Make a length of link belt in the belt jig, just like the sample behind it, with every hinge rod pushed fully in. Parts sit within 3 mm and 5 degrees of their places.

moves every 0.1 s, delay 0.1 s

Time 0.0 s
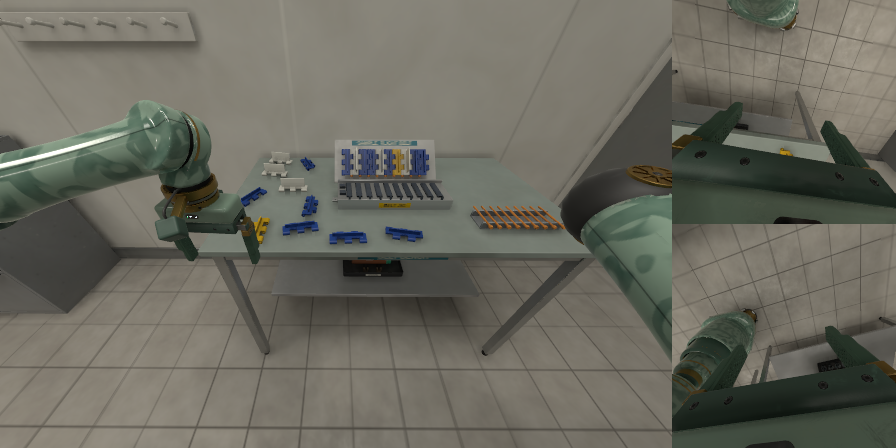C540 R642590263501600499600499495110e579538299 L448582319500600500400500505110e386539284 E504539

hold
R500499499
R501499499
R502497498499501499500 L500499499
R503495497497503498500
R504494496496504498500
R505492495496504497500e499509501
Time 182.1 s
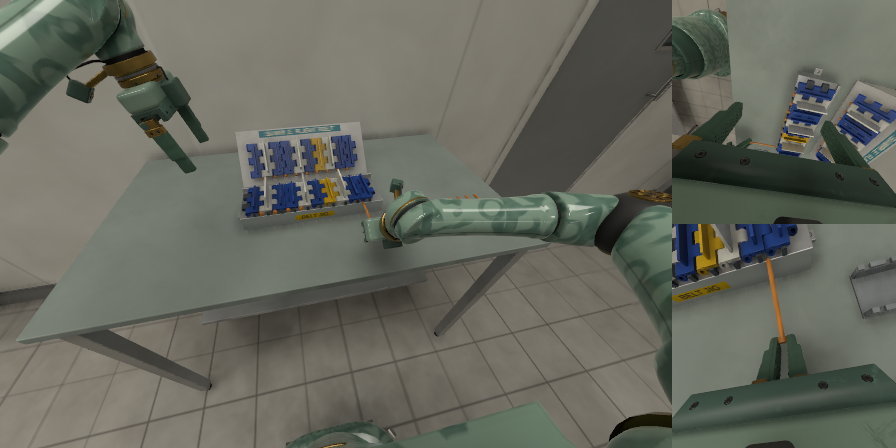C547 R524614347488582556598500521010e604557303 L430559350519598504479500598110e406530282 E489546

R443500488
R449499489
R457500491
R467500493
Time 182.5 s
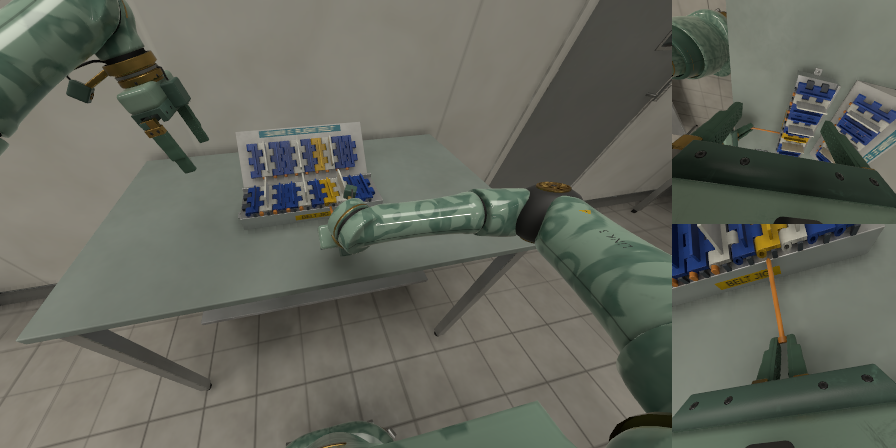C547 R501614343489582556598500521010e581561313 L430559350519598504479500598110e406530282 E489546

R476499494
R487499496
hold
hold
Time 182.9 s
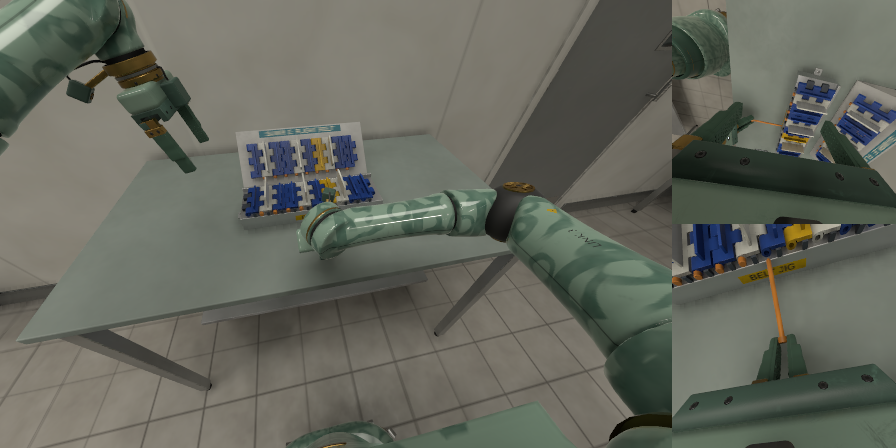C547 R492614341488582556598500521010e570562314 L430559350519598504479500598110e406530282 E489546

hold
hold
R499499503
R499499506501499500500
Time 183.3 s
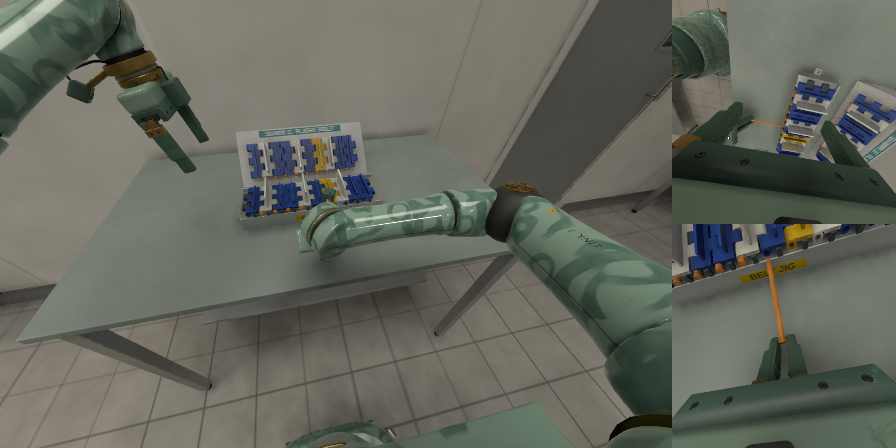C547 R492614341488582556598500521010e570562314 L430559350519598504479500598110e406530282 E489546

R499499507
R499500507
R498500509
R498499511
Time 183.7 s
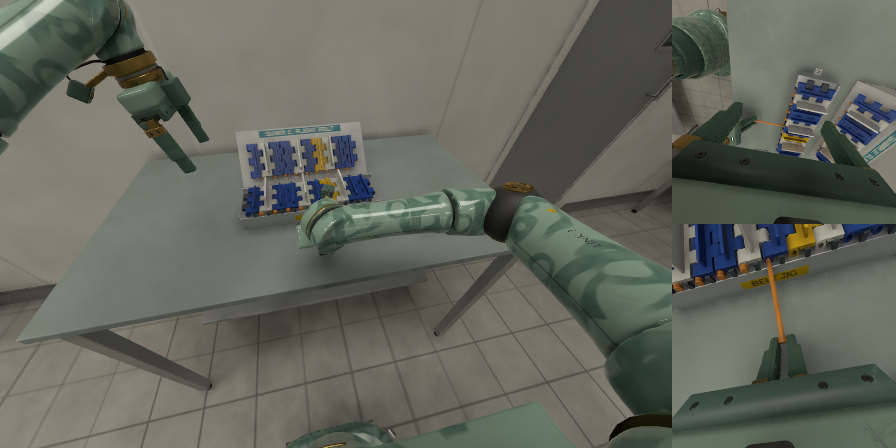C547 R491615344488582556598500522010e570562314 L430559350519598504479500598110e406530282 E489546

R497499513
R497499515
R497499516
R497499515
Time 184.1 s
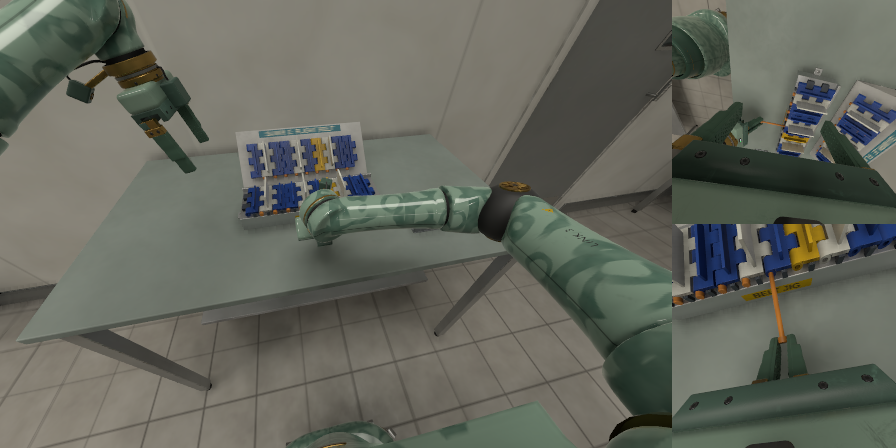C547 R490615350488582556598500522010e568562314 L430559350519598504479500598110e406530282 E489546

R498499509
hold
hold
hold
R499499505
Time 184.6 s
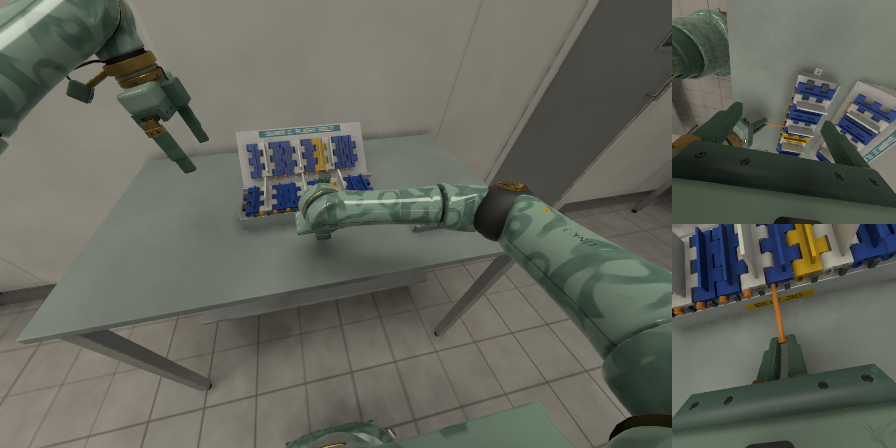C547 R489614354488582556598500522010e567562315 L430559350519598504479500598110e406530282 E489546

R498499512e496496501
R496499516e494496502
R496500518e493498501
R496500518
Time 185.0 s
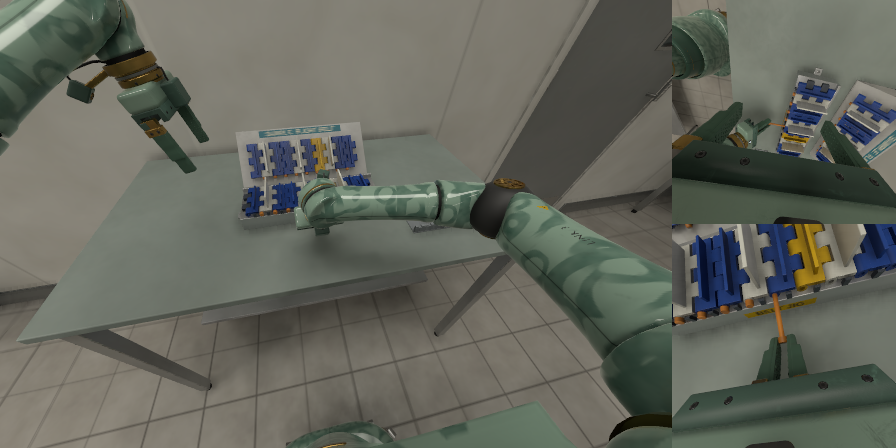C547 R488614358488582556598500522010e565561315 L430559350519598504479500598110e406530282 E489546

R497499518
R497499517
R496499516
R498499510
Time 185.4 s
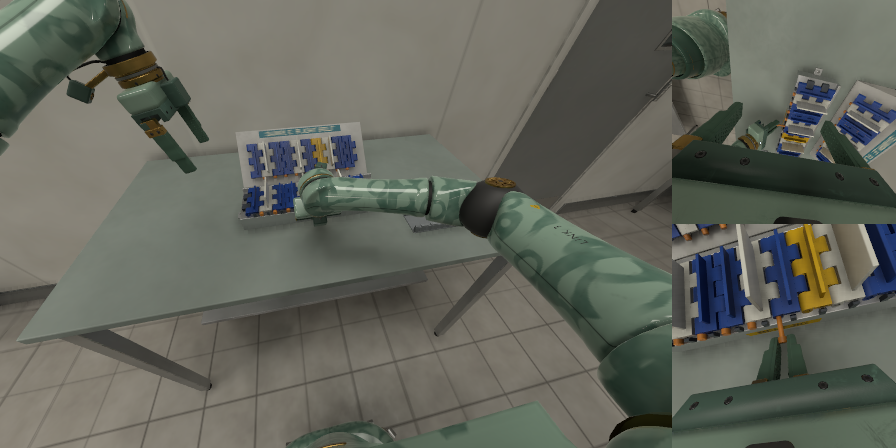C547 R486615367488582556598500522010e562561315 L430559350519598504479500598110e406530282 E489546

hold
hold
hold
hold
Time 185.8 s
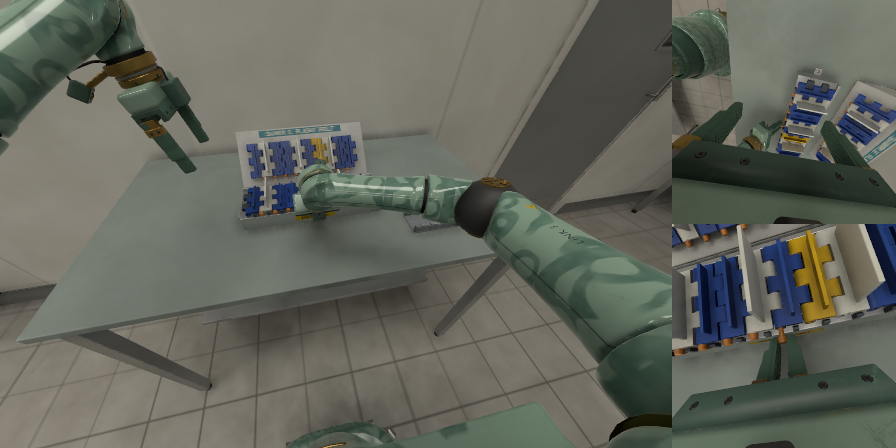C547 R486615369488582556598500522010e560561315 L430559350519598504479500598110e406530282 E489546

R500499499500500500510
R500499499500500500509
hold
hold
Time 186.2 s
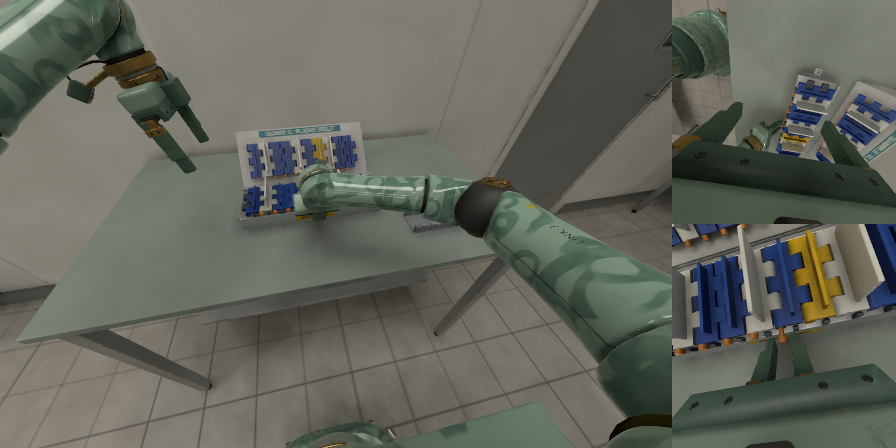C547 R486615369488582556598500522019e560561315 L430559350519598504479500598110e406530282 E489546

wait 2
R502498492
R505498485
R509498490
R512499499
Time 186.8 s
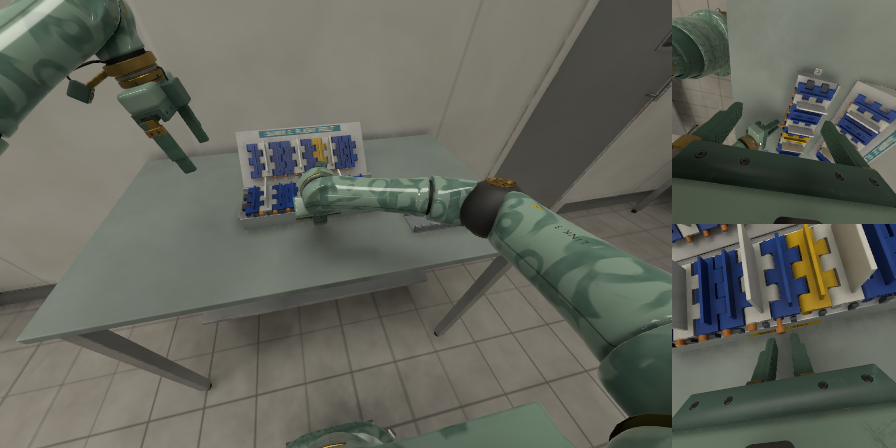C547 R487614365488582556598500522019e562561315 L430559350519598504479500598110e406530282 E489546

R508500506
R501500509
R498499511
R498499510
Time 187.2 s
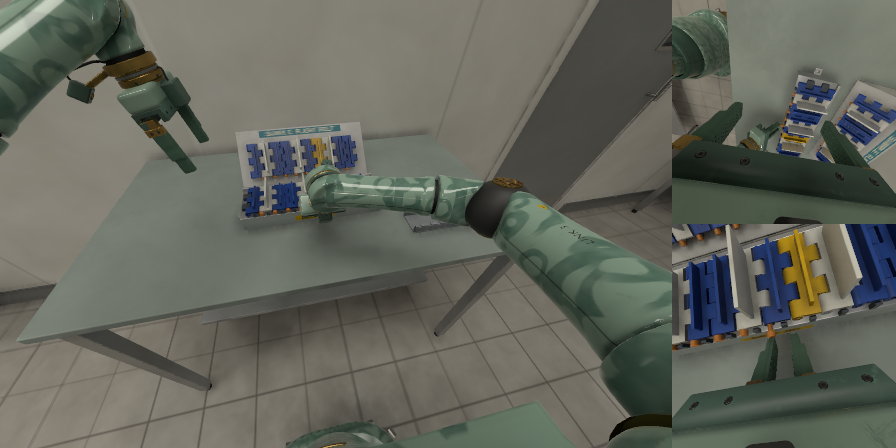C547 R489614368488582556598500522019e565561315 L430559350519598504479500598110e406530282 E489546

R499499506
hold
hold
hold
R503497491
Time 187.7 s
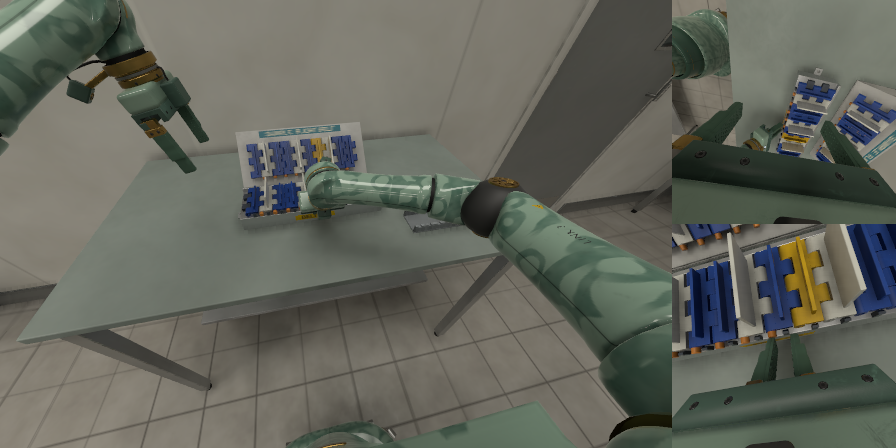C547 R489614371488582556598500522019e563561315 L430559350519598504479500598110e406530282 E489546

R507494481
R520493477e526495499
R534494479e538493497
R547496487e547494492
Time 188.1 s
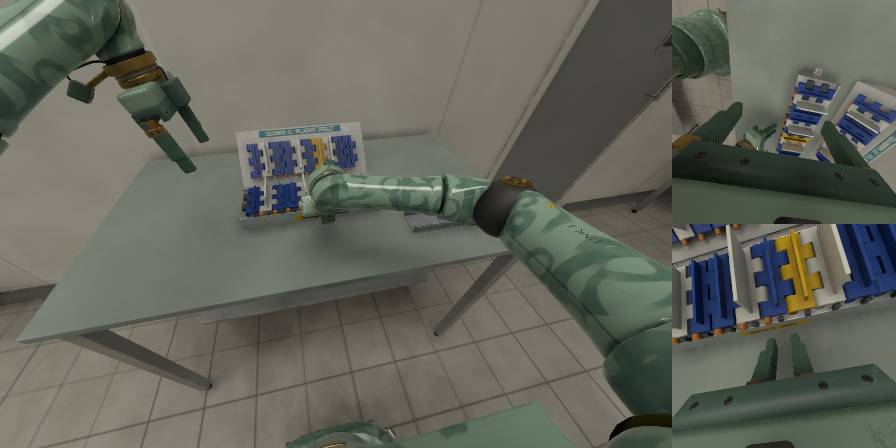C547 R491613365487582556598500522019e569560315 L430559350520598504479500598110e406530282 E489546

R554498495
R557498498
R557498499
R557498500
